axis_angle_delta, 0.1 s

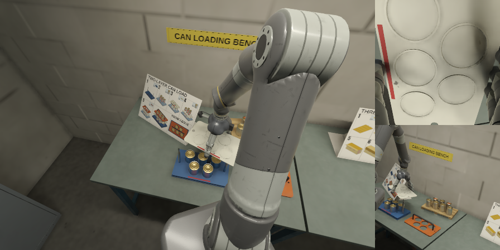R 463 -141 209, -1 0 -100, 66 -76 -1, 151, tips 0 -88 178, 30 87 179, 0 87 180, -30 87 179. Base. Camera 15 134 927, 62 -18 -76, -28 -96 0

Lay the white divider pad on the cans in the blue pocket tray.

position: -0.8 2.2 0.1; rotation: 0.01 0.00 1.00 9.0; gripper: 13.7; thumb: 0.0 2.5 0.7; index: 0.0 -1.3 0.4; middle: 0.0 -1.2 0.4; ring: 0.0 -1.2 0.4
base: 0.0 0.0 0.0
